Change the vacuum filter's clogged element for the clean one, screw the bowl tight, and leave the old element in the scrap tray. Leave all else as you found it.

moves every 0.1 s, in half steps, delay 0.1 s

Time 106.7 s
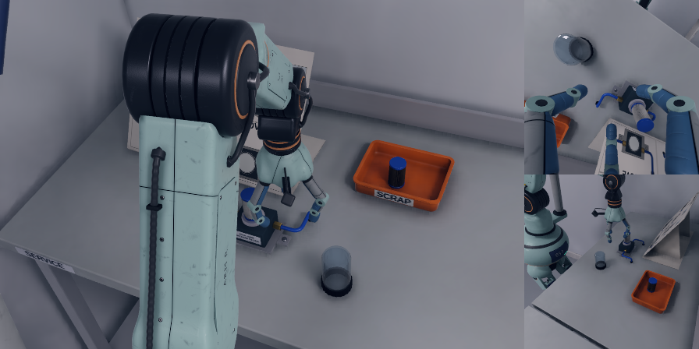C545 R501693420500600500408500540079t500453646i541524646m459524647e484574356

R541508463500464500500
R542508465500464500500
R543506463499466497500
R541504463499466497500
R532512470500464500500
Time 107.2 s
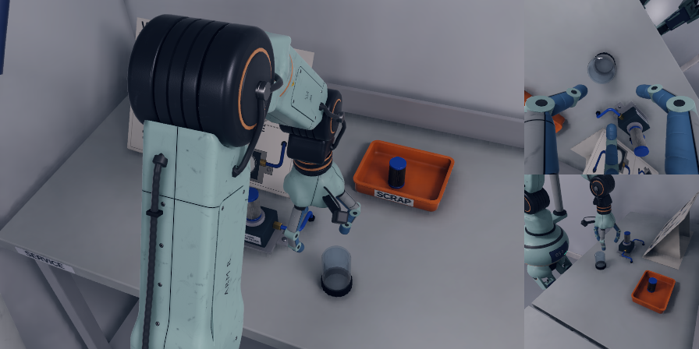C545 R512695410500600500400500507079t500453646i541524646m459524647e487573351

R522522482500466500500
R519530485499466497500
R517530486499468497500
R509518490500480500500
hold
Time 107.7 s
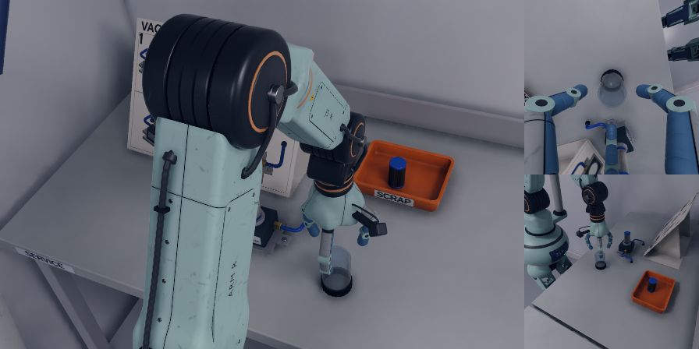C545 R518702405500600500403500476079t500453646i541524646m459524647e490574354

hold
hold
hold
R500512500
R500524500
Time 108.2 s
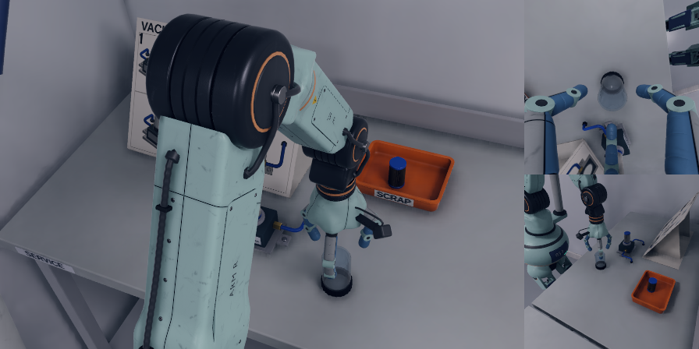C545 R518703405500600500403500475079t500453646i541524646m459524647e490575354

R499530502
R500530500
R501528498
R499528497
R498528499
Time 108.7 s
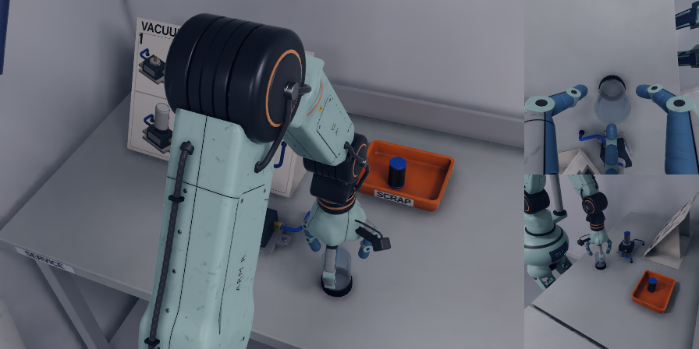C545 R518711405500600500403500475079t500453646i541524646m459524647e493578359

R498528499
R500518500
hold
hold
hold
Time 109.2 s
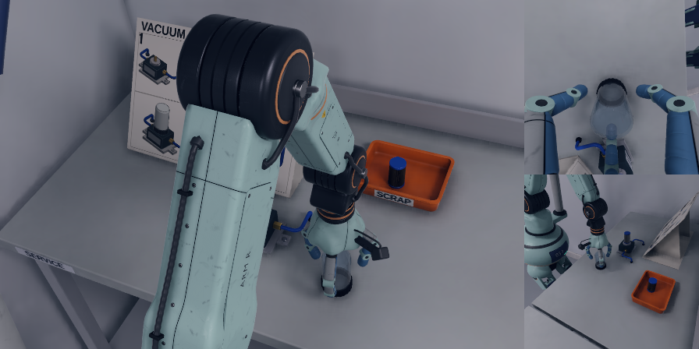C545 R518715404500600500403500475079t500453646i541524646m459524647e494580362

Rt500505500i496497500m504498500
hold
Rt500505500m504498500
Rt500505500i496498500m505497500
Rt500505500i496498500m505497500
Rt500505500i496498500
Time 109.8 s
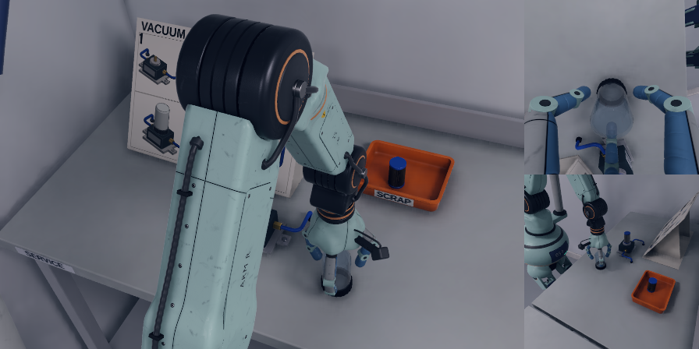C545 R518715404500600500403500475067t500459646i537521646m464521647e494580362

Rt500505500i496498500m505497500
Rt500505500i496498500m505497500
Rt500505500i496498500m505497500
Rt500505500i496498500m505497500
Rt500505500i496498500m505497500
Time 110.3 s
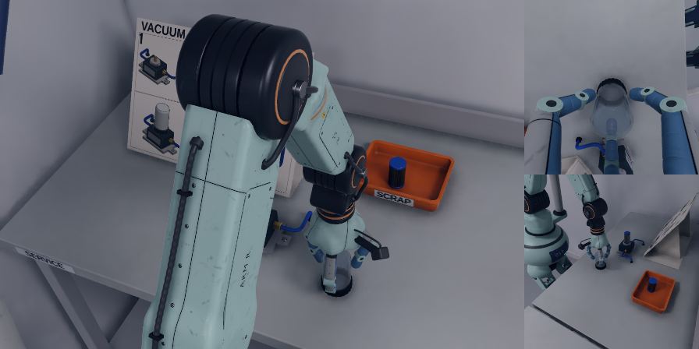C545 R518715404500600500403500475053t500467646i531518646m471517647e494580362

Rt500505500i496498500m505497500
Rt500499500i496498500m500500499
Rt500505498i495496498m507496497
Rt500515494i482489493m520488491
Rt500525490i472484486m531482484
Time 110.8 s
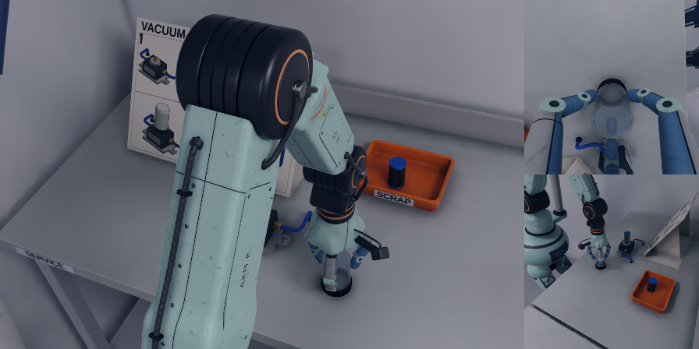C545 R518715404500600500403500475047t500469646i528516646m473515646e494580362

Rt500527488i469483483m532481482
R500494500
R498484499i469482483
R498476499t500525489
R499476497
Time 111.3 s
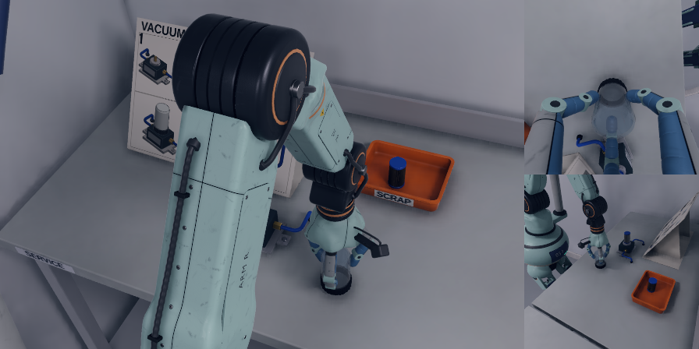C545 R517712404500600500403500475044t500471646i528516646m475515646e493578360

R498472499500498500500
R496464505500492500500
R495458509500488500500
R494460506498488499500
R492460504500488500500
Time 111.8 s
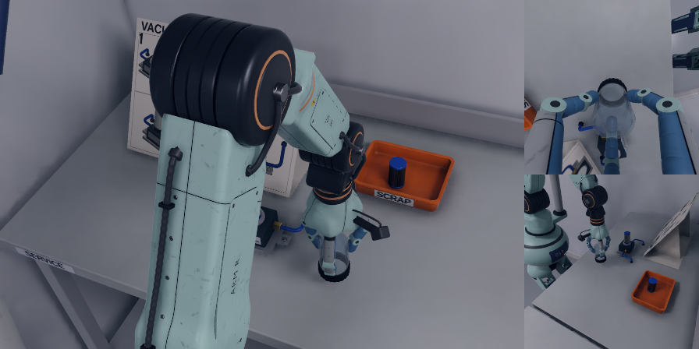C545 R516702405501600500405501468044t500471646i528516646m475515646e489574354

R492460506499488502500
R486458510499486502500
R480460517500482500500
R474460521500480500500
R476462524500478500500
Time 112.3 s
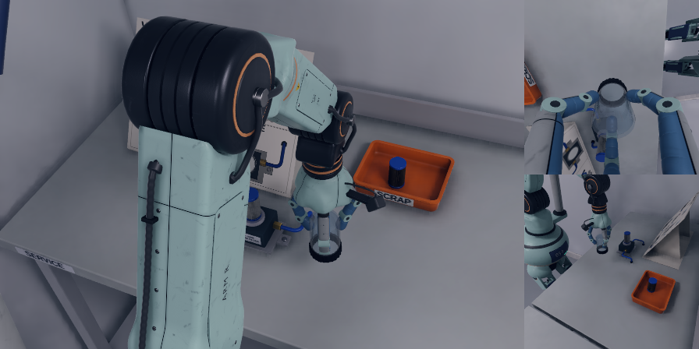C545 R512691409500600500411500454044t500471646i528516646m475515646e485571348

R476462524500478500500
R474462523500480500500
R468470530499476502500
R458486541499470502500
R452496546500468500500
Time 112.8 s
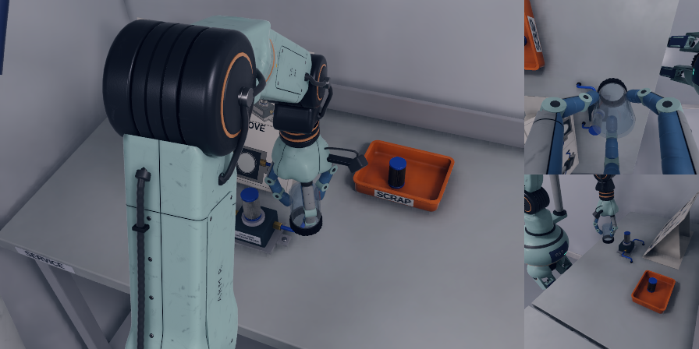C545 R503682417500600500425500434044t500471646i528517646m475515646e482571349

R450496547500466500500
R450496547499466502500i469481482m530482483
R451496548502466501500
R452496546502466501500
R450496545499466502500
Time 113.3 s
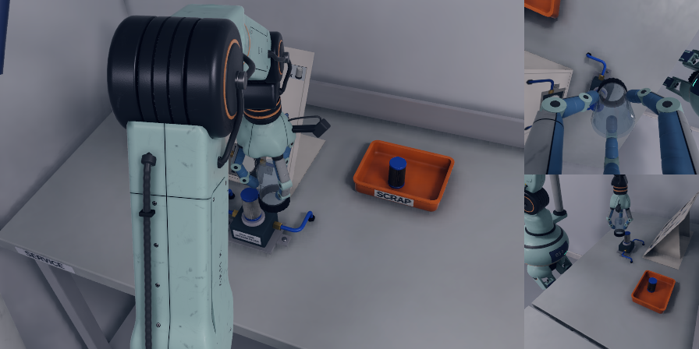C545 R490681430501600500450500413044t500471646i528516646m475515646e480574356

R457500537499472502500
R472506523502480501500
R479508512502484501500
R482508509502486501500
R487508508500490500500
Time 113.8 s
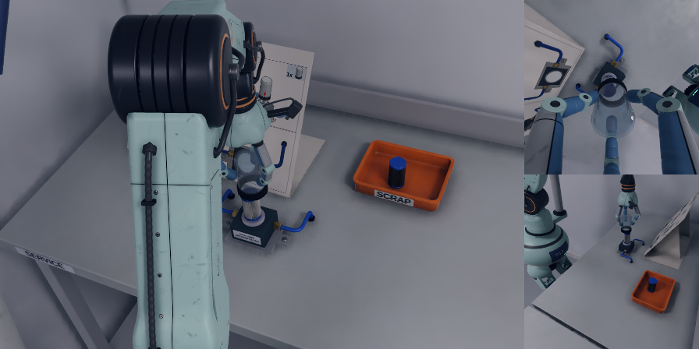C545 R481683437500600500468500405044t500471646i528516646m475515646e478576362

R492504504
hold
hold
hold
hold
R501504503
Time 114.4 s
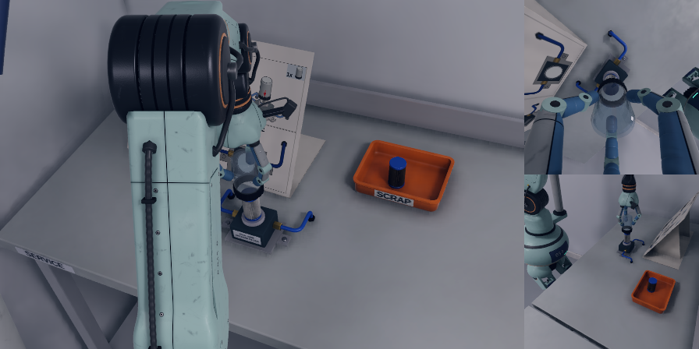C545 R480683437500600500470500405044t500471646i528516646m475515646e478577362

R501508503
R499510502
R500512500
R500518500i469480482m529483484
R500524500
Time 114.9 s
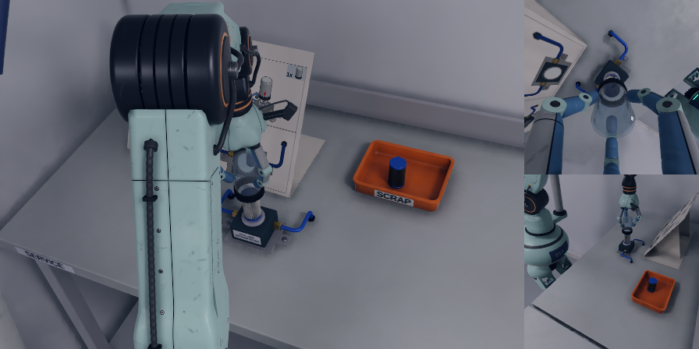C545 R481686438500600500470500405044t500471646i528516646m475515646e478578364

R498526499
R498524499
R500524500
R502524501
R501524503
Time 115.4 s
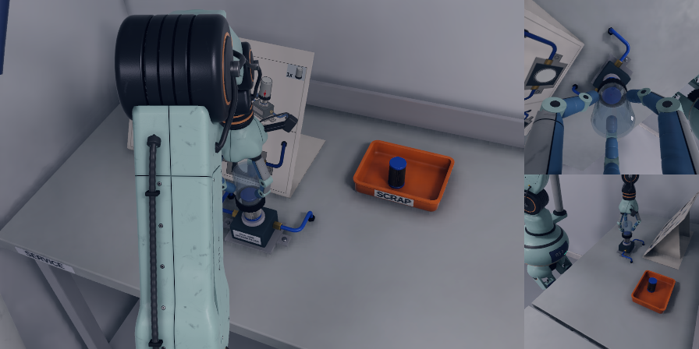C545 R480693438500600500470500405044t500471646i528516646m475515646e478580367

R499522502
R500518500
R501516498
R501514498
R500512500
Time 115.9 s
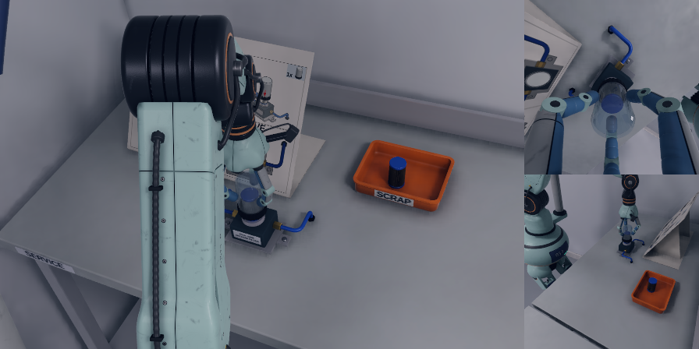C545 R481698438500600500470500405044t500471646i528516646m475515646e478582370

R500508500
hold
hold
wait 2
R500502500
R500504500
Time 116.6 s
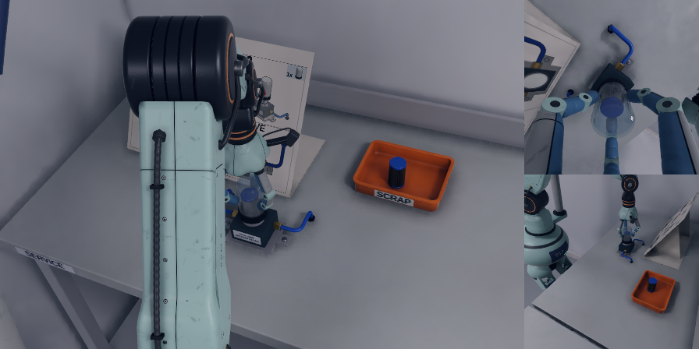C545 R481700438500600500470500405044t500471646i528516646m475515646e478582371

R500506500i470479482
R499506502
R497506501
R498506499
R500504500
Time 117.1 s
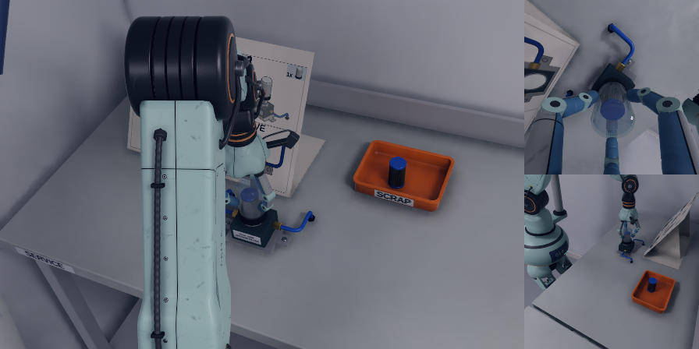C545 R480702438500600500470500405044t500470646i528516646m475515646e478583372

R502504501
hold
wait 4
R502504501
R503506499500502500500
R503506499500516500500
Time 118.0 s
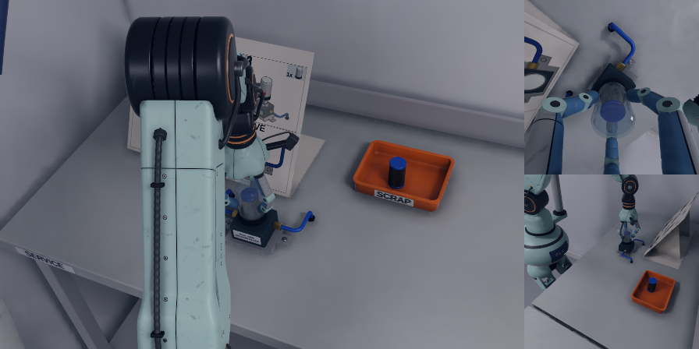C545 R480702438500600500469500405044t500470646i528516646m475515646e478583372

R503508499500530500500
R502508501500536500500t501525489i469481482m528482485
R502508501500538500500
R502506501499538502500
R504506501499538502500
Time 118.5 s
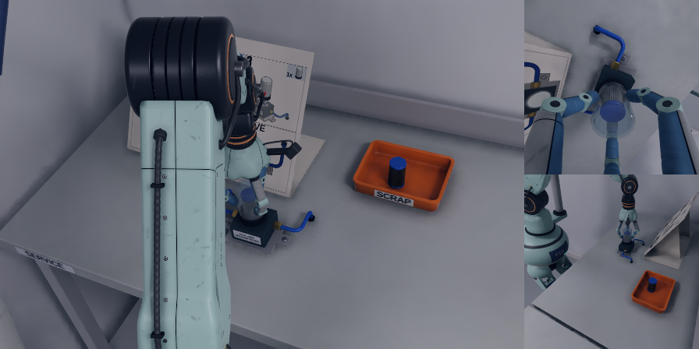C545 R480702438500600501441500419044t500471646i528516646m475515646e479583372

R504506501498540499500
R504506499498538499500
R503506499500538500500
R503506499500538500500
R503508499500538500500
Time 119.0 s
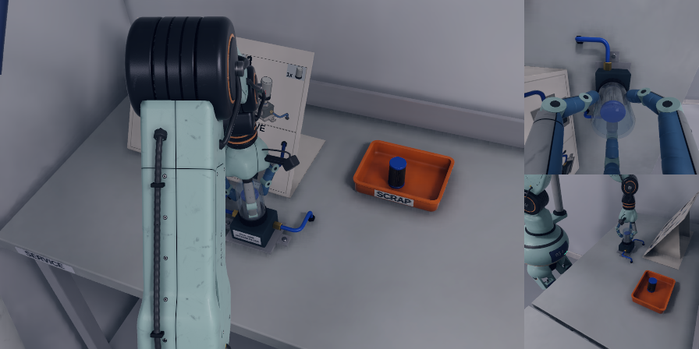C545 R481702438500600500417500445044t500471646i528516646m475515646e479583372

R503508499500540500500
R503508499500540500500t501525489m528481484
R503508499498538499500
R505508497498538499500
R505506497500538500500
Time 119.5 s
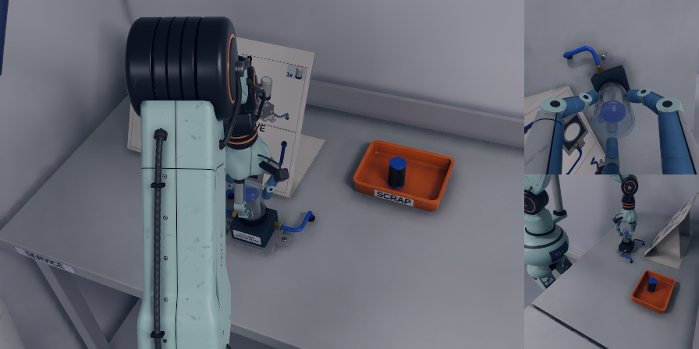C545 R481702438500600500402500478044t500471646i528516645m475515646e479583372

R503506497500538500500
R503506497500538500500
R505506497498538499500
R505506497498538499500
R503506497500538500500
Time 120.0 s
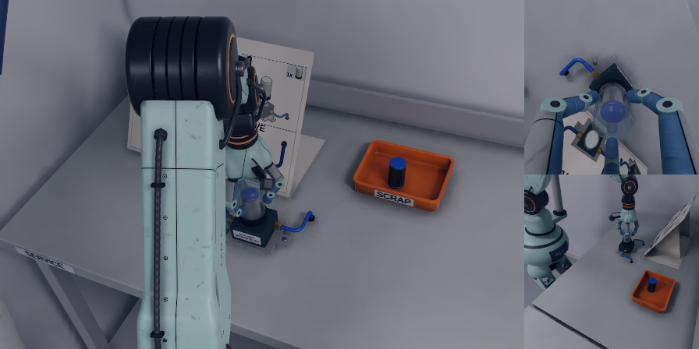C545 R481702438500600500401500513044t500471646i528516646m475515646e479583372

R503506497500538500500
R503506497500540500500
R503506497500538500500
R501506496498538499500
R501506496497538501500
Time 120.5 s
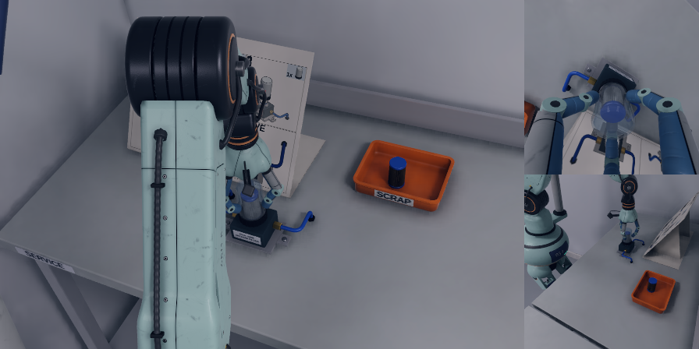C545 R481702438500600500412500547044t500471646i528516645m475515646e479583372

R501506496499540502500
R501508496500540500500t501525489m527481485
R501508496498538499500
R501508496498538499500
R501508496500538500500
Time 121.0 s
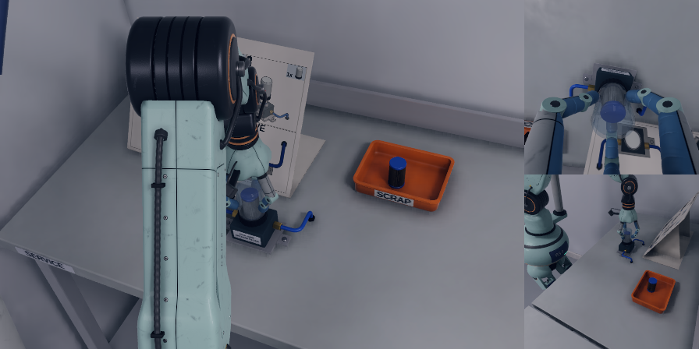C545 R481702438500600500434500575044t500471646i528516645m475515646e479583372

R501508496500540500500
R501508496500540500500
R501506496498538499500
R501506496497538501500
R501508496499538502500
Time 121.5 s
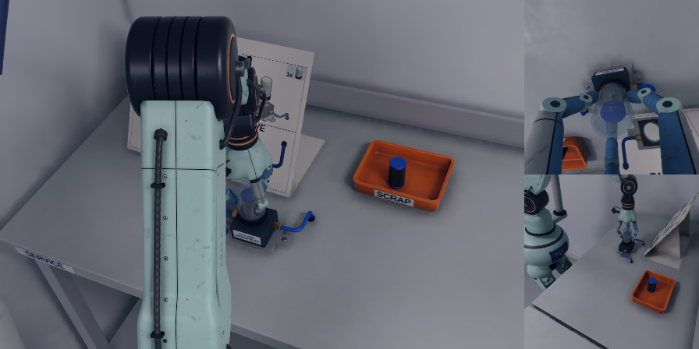C545 R481702437500600500465500594044t500471646i528516646m475515646e479583372

R501508496500538500500
R501506496498538499500
R501506496498538499500
R501506496500536500500
R501506496500524500500
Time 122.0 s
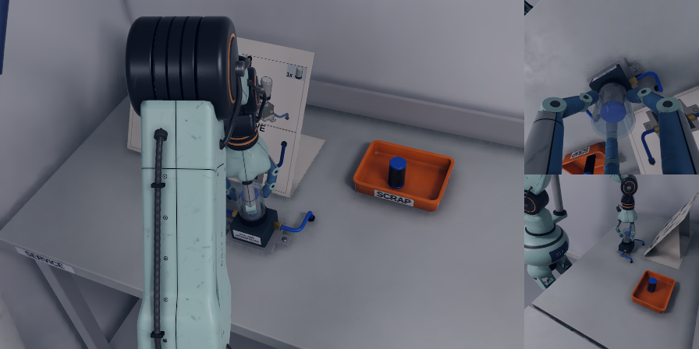C545 R481702437500600500499500600044t500471646i528516646m475515646e479583371

hold
hold
R501506496500516500500
R501506498500532500500
R501506498498538499500
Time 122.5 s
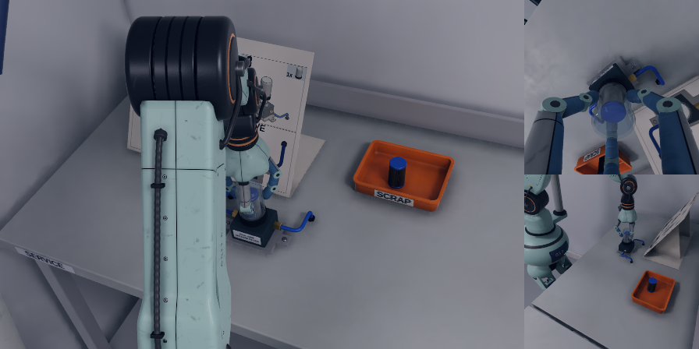C545 R481702437500600501514499599044t500471646i528516646m475515646e479582371

R499506496498538499500
R499506496500540500500
R499506497499540502500
R499506497499538502500
R499506497500538500500
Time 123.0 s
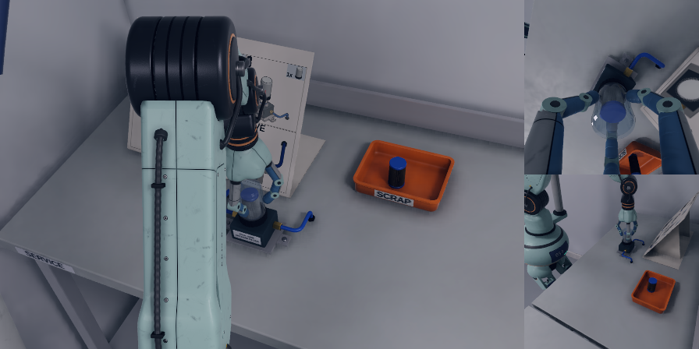C545 R481702437500600500548500588044t500471646i528516646m475515646e479583371

R498506499500540500500
R498504499498538499500
R498504499498538499500t501524489i468480481
R498506499500540500500
R498504499500540500500
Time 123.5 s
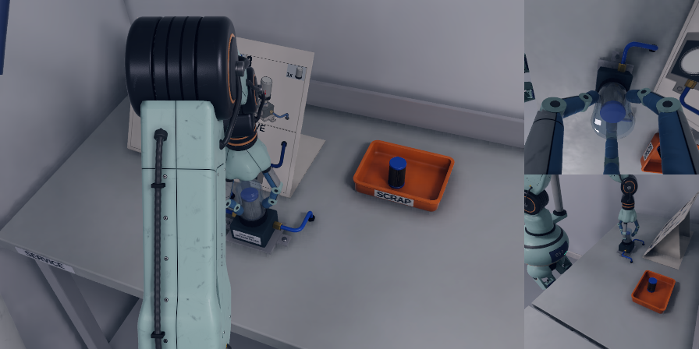C545 R481703437500600500576500565044t500471646i527516645m475515646e478583372

R498504499500538500500
R499504497500538500500
R497504497500540500500
R496506499500540500500t501525489i469480482
R498506499500538500500
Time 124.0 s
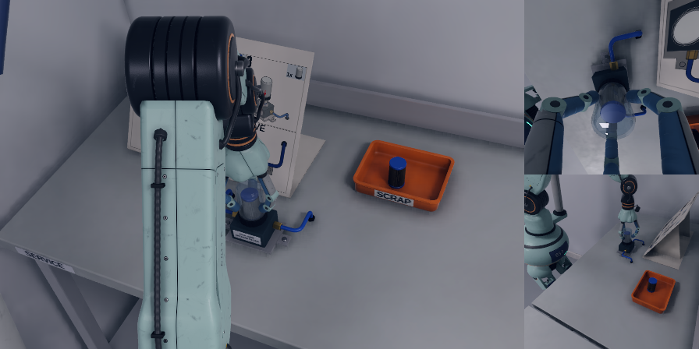C545 R481703437500600500594500533044t500471646i527517645m475515646e478583371

R498506499500538500500
R498506499500538500500
R498506499499538502500
R498504499499538502500
R498504499500540500500
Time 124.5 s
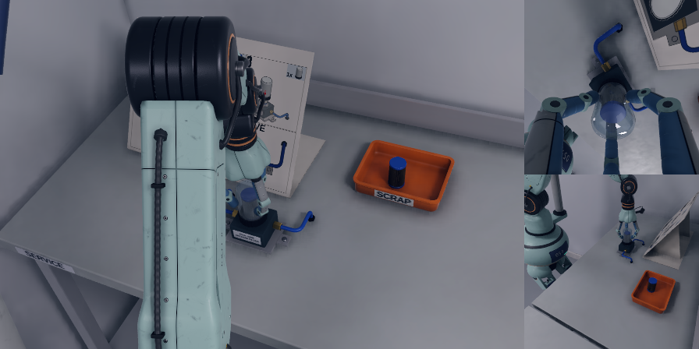C545 R480703437500600500600500499044t500471646i528517645m475514646e478583372

R498506499500540500500
R498506499500538500500
R498506499500538500500t501524490m526483486
R498506499500540500500
R498506499500540500500
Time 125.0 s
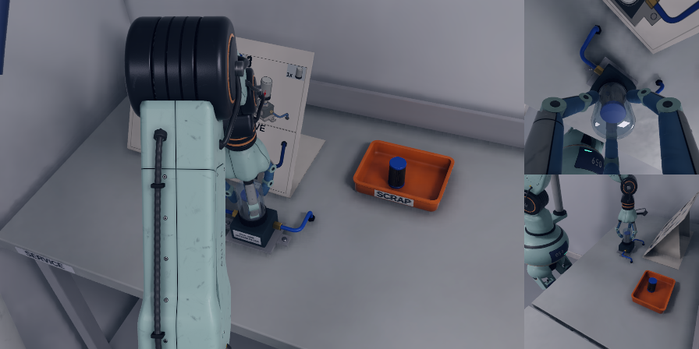C545 R480703437500600501593500463044t500471646i528516645m475515646e478583372

R498506499500538500500
R497506501498538499500t501525489
R497506501498540499500
R497504501500540500500
R497504501500538500500
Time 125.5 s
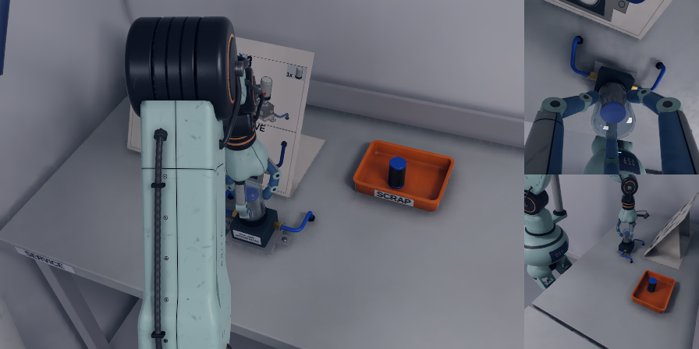C545 R480703437500600500574500432044t500471646i528516645m475515646e478583372

R497506501500538500500
R497504501500540500500
R497504501500540500500
R497504501500538500500
R498504499500538500500
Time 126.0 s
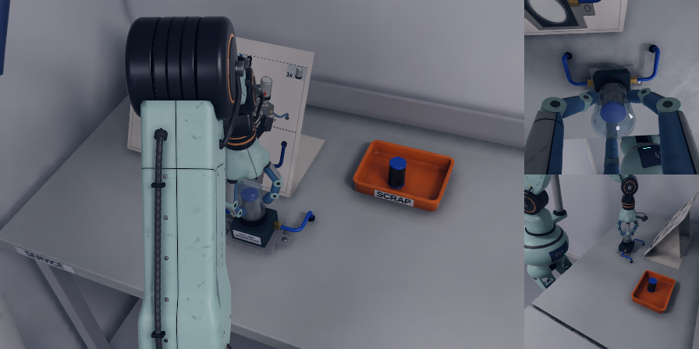C545 R480703438500600500545500411044t500471646i528516645m475515646e478583372

R498504499500540500500
R500504500500536500500
R500500500500522500500
R500496500
R498494499
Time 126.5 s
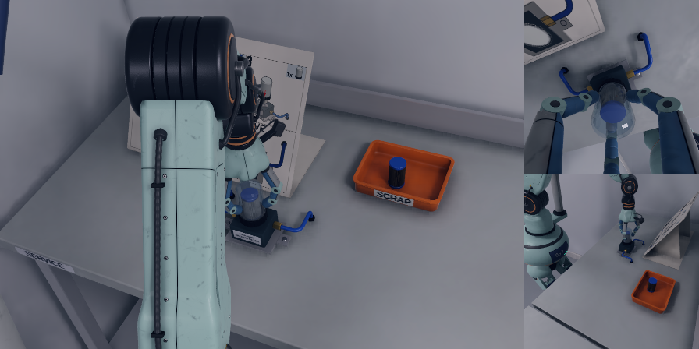C545 R480702438500600500522500403044t500471646i528516646m475514646e478583372

R498494499t501525489i469479481
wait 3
Rt501513496i483489493m514491495
Rt500499500i499500500m501500500
R498494499t500498500i502501500m498501500
Rt500496500i503502500m497502500
Rt500490500i508505500m489506500
R500500500t500485500i513508500m486508500
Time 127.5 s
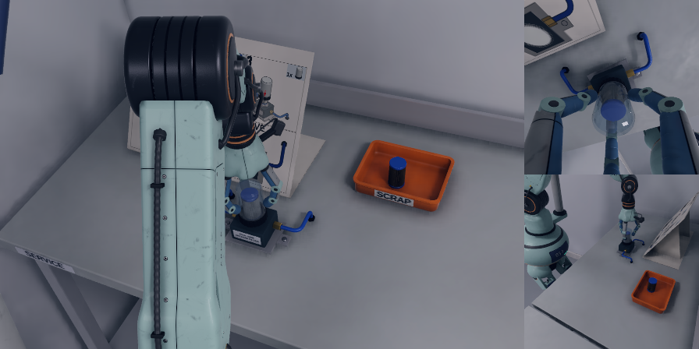C545 R480702438500600500522500403051t500467646i531518646m472516647e478582371

Rt500488500i510506500m489506500
Ri504502500
hold
hold
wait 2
R503502499
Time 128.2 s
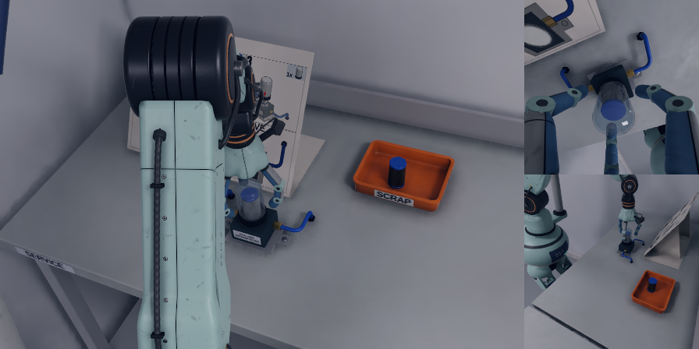C545 R480702438500600500522500403076t500454646i540523646m460523647e478582371

R506508495
R506508495
hold
hold
hold
R500500500500454500500
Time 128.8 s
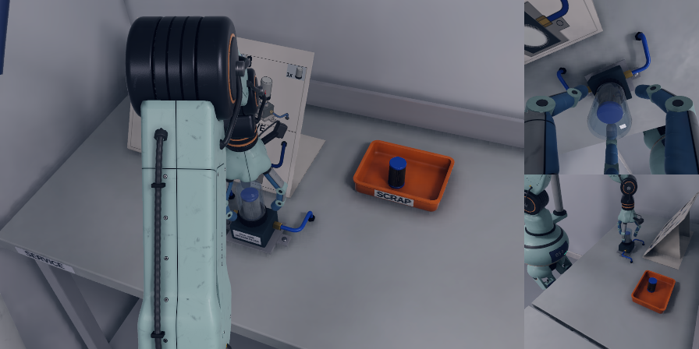C545 R481703437500600500522500402076t500454646i540523646m460523647e479583372

R500502500500408500500
R501502503500394500500
R501500503500392500500
R500500500500392500500
R500500500500392500500
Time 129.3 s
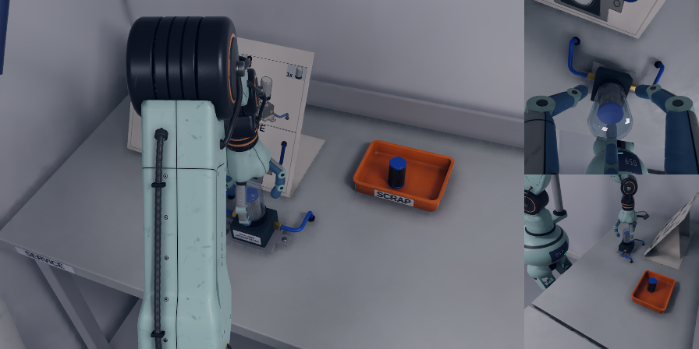C545 R481703437500600500588500453076t500454646i540523646m460523647e479583372

R500500500500390500500
R500500500500390500500
R500500500500392500500
R497500501500392500500
R499500502500392500500
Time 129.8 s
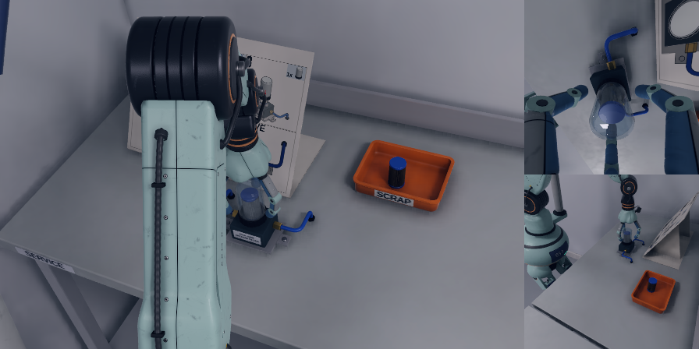C545 R481703437500600500586500552076t500454646i540523646m460523647e479583372

R499500502500392500500
R500500500498392499500
R500500500498390499500
R500500500500392500500
R500500500500392500500
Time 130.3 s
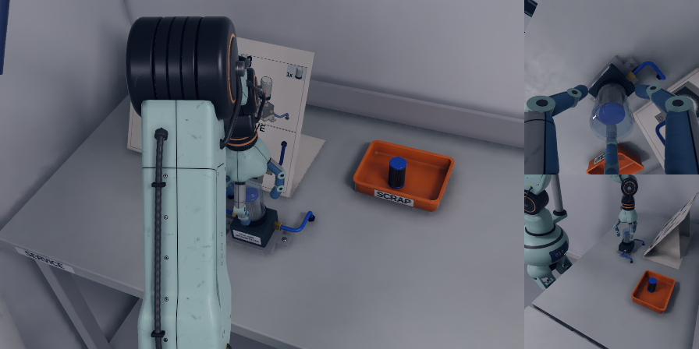C545 R481703437500600500499500600076t500454646i540523646m460523647e479583372

R500500500500392500500
R500500500500392500500
R501500498500392500500
R501498498500390500500
R500500500500392500500
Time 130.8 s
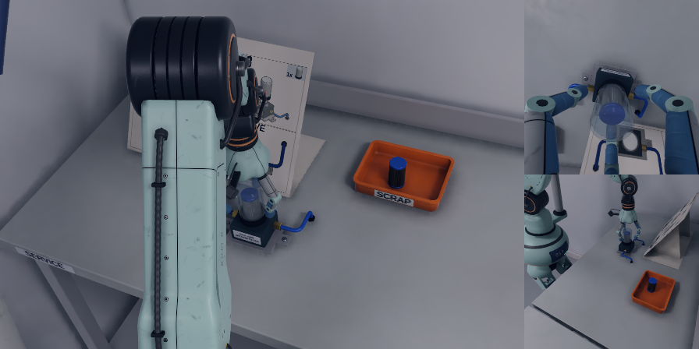C545 R481703437500600500414500551076t500454646i540523646m460523647e479583372

R500502500500392500500
R500502500500392500500
R502500501500390500500
R501500503500392500500
R500500500500392500500
